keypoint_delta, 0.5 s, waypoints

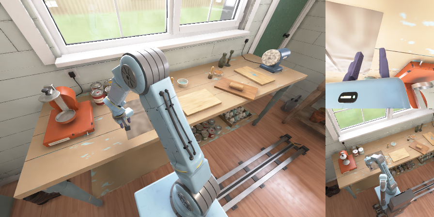R -233 571 436, -4 100 3, -64 -1 -77, 40. Base. Camera 1526, 0 70 71, 100 0 0

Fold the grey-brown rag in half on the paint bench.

R516502438498500506527501478 B500500500
